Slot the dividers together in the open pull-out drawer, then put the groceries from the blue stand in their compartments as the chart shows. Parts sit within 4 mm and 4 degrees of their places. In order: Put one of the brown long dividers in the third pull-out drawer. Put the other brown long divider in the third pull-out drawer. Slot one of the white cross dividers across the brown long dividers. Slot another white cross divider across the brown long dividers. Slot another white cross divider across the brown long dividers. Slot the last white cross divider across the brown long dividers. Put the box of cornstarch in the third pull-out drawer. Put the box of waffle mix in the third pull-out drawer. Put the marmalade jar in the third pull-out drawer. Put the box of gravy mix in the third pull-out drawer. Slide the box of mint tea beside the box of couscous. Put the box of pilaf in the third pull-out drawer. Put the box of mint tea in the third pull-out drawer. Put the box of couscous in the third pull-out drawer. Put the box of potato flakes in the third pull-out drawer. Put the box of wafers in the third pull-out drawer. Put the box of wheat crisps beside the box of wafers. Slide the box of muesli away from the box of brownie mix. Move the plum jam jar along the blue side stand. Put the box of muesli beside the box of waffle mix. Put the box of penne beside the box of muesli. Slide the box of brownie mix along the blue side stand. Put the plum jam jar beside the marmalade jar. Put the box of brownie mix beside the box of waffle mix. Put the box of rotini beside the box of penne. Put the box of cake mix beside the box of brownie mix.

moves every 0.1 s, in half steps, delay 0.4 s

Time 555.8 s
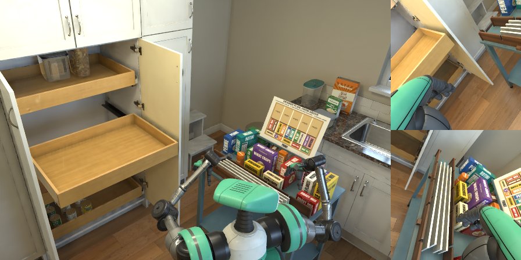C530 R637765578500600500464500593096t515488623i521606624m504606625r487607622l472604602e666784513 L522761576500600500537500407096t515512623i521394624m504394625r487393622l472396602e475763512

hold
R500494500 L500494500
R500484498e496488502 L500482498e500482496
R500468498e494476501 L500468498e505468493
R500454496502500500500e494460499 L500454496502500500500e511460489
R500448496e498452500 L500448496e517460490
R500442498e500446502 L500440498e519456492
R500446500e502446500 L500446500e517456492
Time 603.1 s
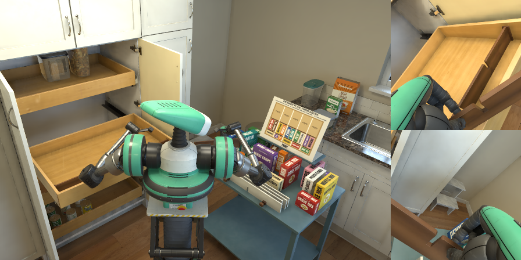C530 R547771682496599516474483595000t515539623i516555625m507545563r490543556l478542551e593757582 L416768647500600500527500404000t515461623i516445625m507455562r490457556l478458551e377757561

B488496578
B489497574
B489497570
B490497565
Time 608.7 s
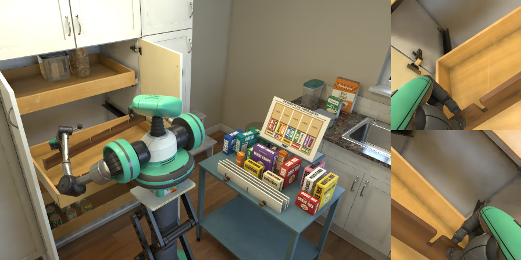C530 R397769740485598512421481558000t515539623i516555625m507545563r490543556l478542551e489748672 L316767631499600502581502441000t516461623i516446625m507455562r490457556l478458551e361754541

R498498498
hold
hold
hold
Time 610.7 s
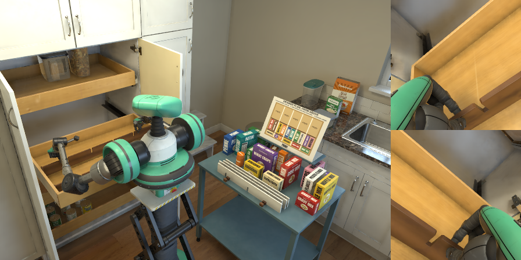C530 R406792733487598514433481571000t516539623i517555625m507545563r490543556l478542551e500761664 L307790640500600502569502427000t516461623i516446625m507455562r490457556l478458551e364755547

hold
hold
R504500502t502520492i504479490 Lt503480492i504521490
Rt499500500i500499500 Lt501500500i500501500
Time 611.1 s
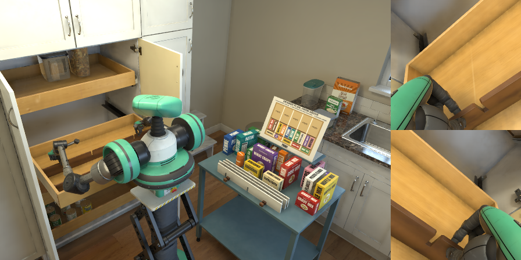C530 R407796732488598514434481572000t516539623i517555625m507545563r490543556l478542551e501763662 L306795641499600502568502426000t516461623i516446625m507455562r490457556l478458551e364756548

Rt500499500i500501500 Lt500501500i500499500
Rt500499500i500501500 Lt500501500i500498500
Rt500499499i500501499 Lt500501499i500498499
Rt500498499i500502499 Lt500502499i499498499
Rt500491500i500509500m500498503r500498503l500499501 Lt500508500i499491500m500501504r500502503l500501503
Rt499491501i499511500m500499504r500497504l501497503 Lt499508501r500503504
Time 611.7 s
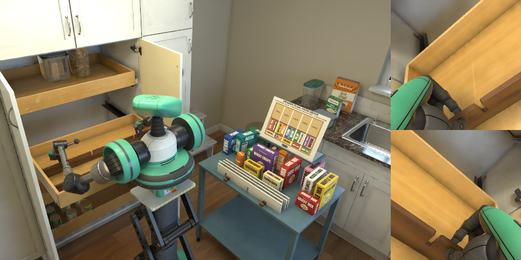C530 R408796732488598515434481572000t516536624i516557625m507545563r490543556l478542551e501763662 L306795641499600502568502426000t516464624i516443626m507455562r490457556l478458551e364756548

Rt499494501i499507501m500499507r500498506l501498505 Lm500501508r500502506l501502506
Ri499501500l500499503 Ll501501503
Rm500500503l500500502 Ll500500503
Rm500500502r500500502l500500502 Lm500500502r500500502l500500502
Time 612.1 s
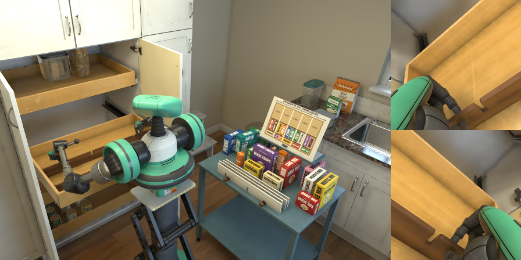C530 R408797732488598515434481572008t516531623i516563625m507544564r490542558l478541552e501763662 L306795641499600502568502426007t516469624i516438625m507456565r490459558l478459552e364756548

Rm500500502r500500502 Lm500500502r500500502
Rr500500502 Lr500500502
Rm500500502r500500502l501500502 Lm499500502r500500502l501500501
Rm500500502r500500502
R500488500m499500502 L500488500
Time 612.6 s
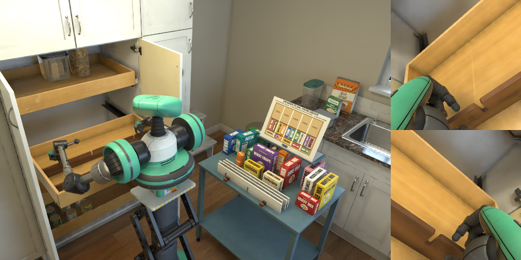C530 R408797732488598515434481572013t515527624i515567625m507544570r490540563l478539557e501763662 L306795641499600502568502426013t515473624i515433625m507457572r490460563l478460558e364756548

R500466500 L500466500l500501501
R503442494502498498500m500500501 L506442497500504500500
R509428479503496494500m500500501 L515426492500510502500
R519432454505492489500 L530430483500518504500
R531448425508488481500 L547448477500530504500
R537466404509484473500 L558466471500536504500e492500447
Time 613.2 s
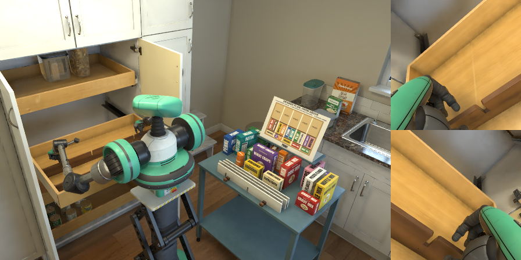C530 R408794732488598515434481572013t515527624i515566625m506543573r490540566l479539559e501762663 L306792641499600502568502426013t515473624i515433625m506457574r490460566l479460559e364755548

R540472398509482471500 L562472469497540506500
R540474398509480471500 L562472469497540506500
R540476400509482471500 L560474471498540504500
R537480412509484475500 L560474471500540504500
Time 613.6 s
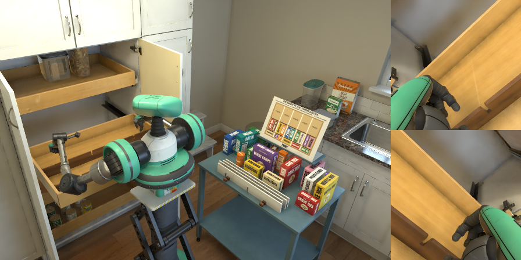C530 R411781724494598518429483568013t515527624i515566625m506543574r490540566l479539559e505760665 L311779638497600502558504419013t515473624i515433625m506457574r490460566l478461560e362754543

R528482431506488481500 L560472471500540504500
R519490454502492486500 L560472469497540506500
R509496479501496492500 L560472469497540506500
L560474471498538504500
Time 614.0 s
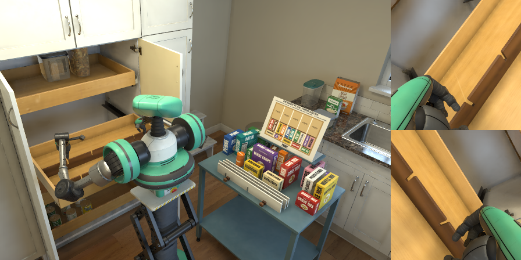C530 R419775703510596526418493557013t515527624i515566625m506543574r490540566l479539559e513759665 L324773631492600502533505406013t515473624i515433625m506457574r490460566l478461560e361754532

L562474471498538504500
L560472471500540504500
L560472469500540504500
L560472469497540506500
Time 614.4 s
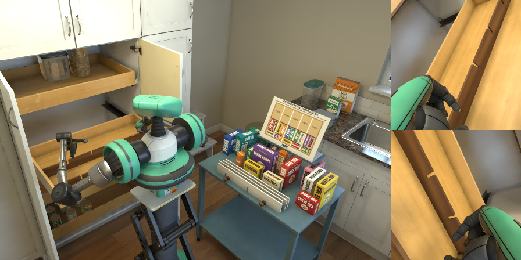C530 R424773693517594530415499552013t515527624i515566625m506543574r490540566l479539559e515758665 L335767625488599504506505400013t515473624i515433625m506457574r490460566l478461560e360752524

L560472469497540506500
L560472471498540504500
L558474471498538504500
L551476474500534504500
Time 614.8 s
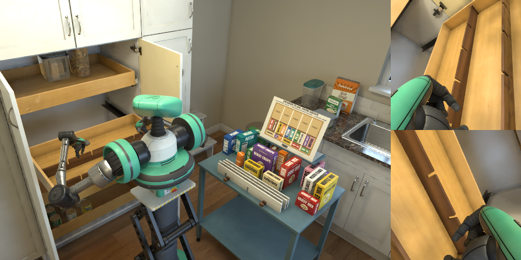C530 R424773693518594530415500552013t515527624i515566625m506543574r490540566l479539559e515758665 L348762619486599508478504402013t515473624i515433625m506457574r490460566l478461560e360750518

L541480479500526504500
L526488487500518502500
L511494493
L502498498498502498500
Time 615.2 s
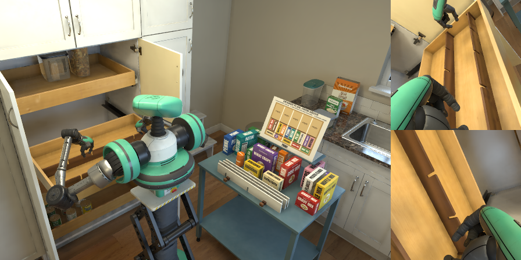C530 R424773693518594530415500552013t515527624i515566625m506543574r490540566l479539559e515758665 L360756613483598511452501412013t515473624i515433625m506457574r490460566l478461560e360747514

L500500500
hold
B498500495
B492499481
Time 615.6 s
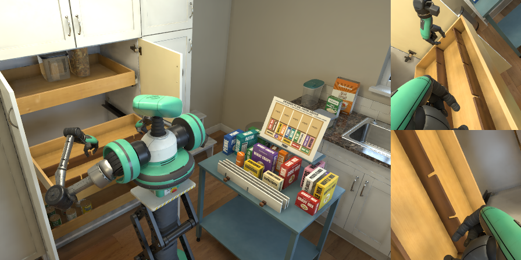C530 R424773693518594530415500552013t515527624i515566625m506543574r490540566l479539559e515758665 L365753609483598513441500419013t515473624i515433625m506457574r490460566l478461560e359746513

B483499463
B477499449
B475499445
B478499451
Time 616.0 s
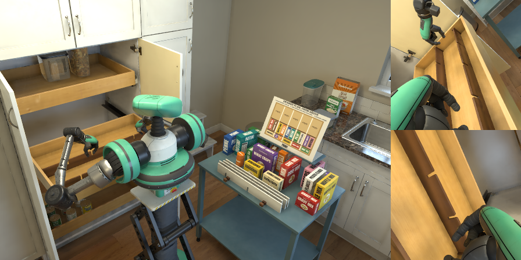C530 R425773694518594530415500553013t515527624i515566625m506543574r490540566l479539559e517758663 L366753610484598512440500420013t515473624i515433625m506457574r490460566l478461560e359746515

B484499466
B493499484
B499500491
B501500486
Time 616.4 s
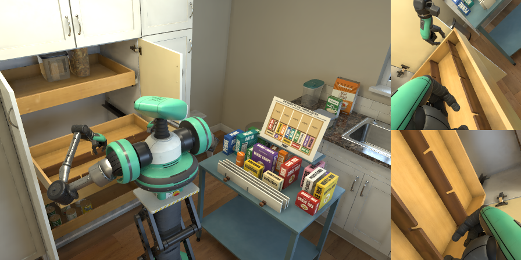C530 R447773692521594527422500563013t515527624i515566625m506543574r490540566l479539559e533758652 L378753616485598514431500428013t515473624i515433625m506457574r490460566l478461560e359746522

B501499475
B500499466
B500499456
B500499448
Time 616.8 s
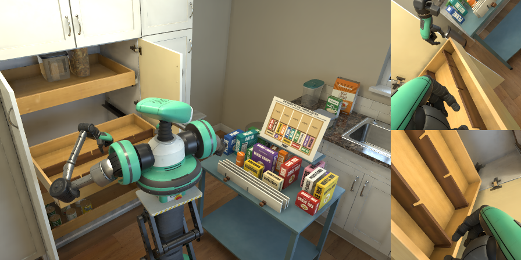C530 R458772689523594526426499568013t515527624i515566625m506543574r490540566l479539559e541758644 L384753618486598515426500432013t515473624i515433625m506457574r490460566l478461560e359746526

B501498440
B502499433
B502498426
B501498422
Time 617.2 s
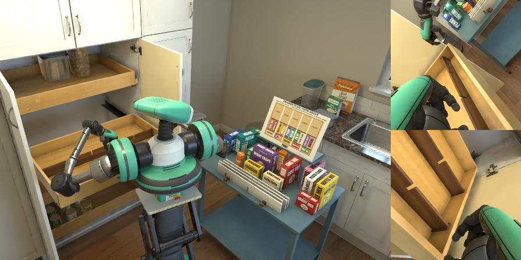C530 R470773691526594524433500574013t515527624i515566625m506543574r490540566l479539559e549758638 L390753627488598516420500440013t515473624i515433625m506457574r490460566l478461560e357746537

B501498418
B501498415
B501498413
B501498413
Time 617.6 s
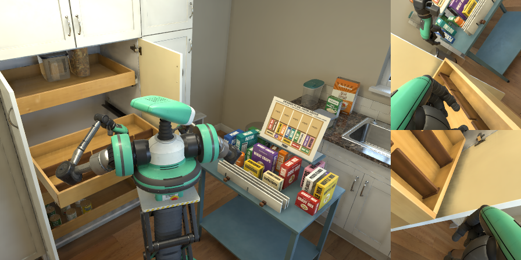C530 R494773690530594518448500585013t515527624i515566625m506543574r490540566l479539559e562758623 L404753642491598518411500455013t515473624i515433625m506457574r490460566l478461560e355746559

B502498414
B502498417
B501498420
B501498424
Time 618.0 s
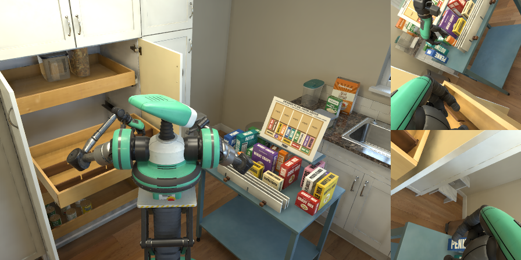C530 R529773680533594510473500596013t515527624i515566625m506543574r490540566l479539559e578758594 L429753658496598520402500481013t515473624i515433625m506457574r490460566l478461560e361746595

B501498429
B501499436
B501499444
B501499452
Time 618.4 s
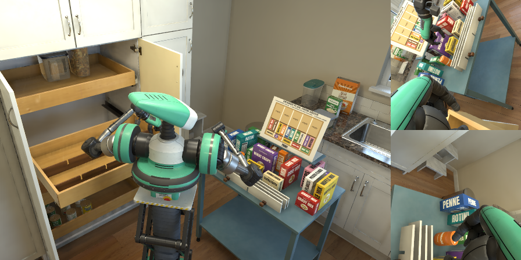C530 R553773667535594503493500600013t515527624i515566625m506543574r490540566l479539559e582758576 L451753666500598520400500502013t515473624i515433625m506457574r490460566l478461560e369746615

B500499460
B500499469
B500500480
B500500490
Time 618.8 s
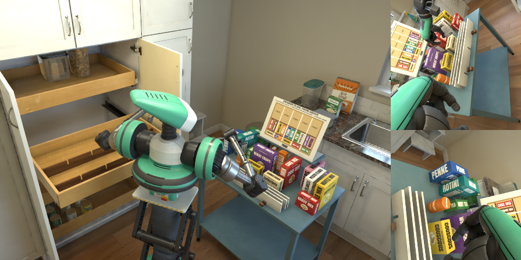C530 R572773650535594496512499599013t515527624i515566625m506543574r490540566l479539559e584758556 L471753668504598520402500520013t515473624i515433625m506457574r490460566l478461560e381746634

hold
hold
hold
hold
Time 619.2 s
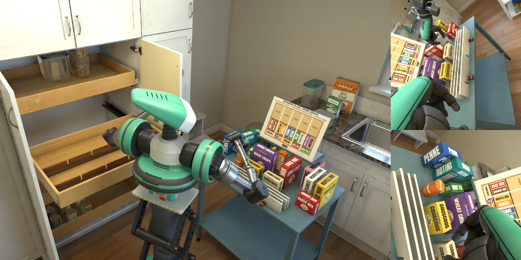C530 R580773641534594493521499598013t515527624i515566625m506543574r490540566l479539559e583758546 L481753668506598520404500529013t515473624i515433625m506457574r490460566l478461560e389746642

Ri500501500
Rt500494501i500508502m500500506
Rt500481502i501519502m499504524
Rt500469501i504528501m498535546
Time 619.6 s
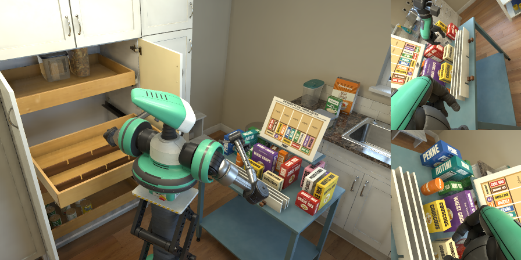C530 R580773640534594493521500598013t515527624i515566625m506543574r490540566l479539559e583758545 L482753668506598520405500530013t515473624i515433625m506457574r490460566l478461560e389746643

Rt500468498i505527498m500558542
Rt500479497i506519497m501555523
Rt500490497i505510497m502531504
Rm501512500
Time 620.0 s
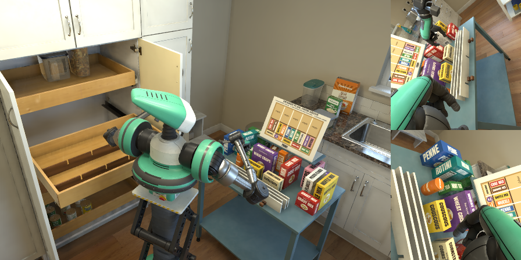C530 R580773640534594493521500598032t515515626i516581627m506544592r490540566l479539559e583758545 L482753668506598520405500530013t515473624i515433625m506457574r490460566l478461560e389746643

hold
Rm500502500
hold
hold
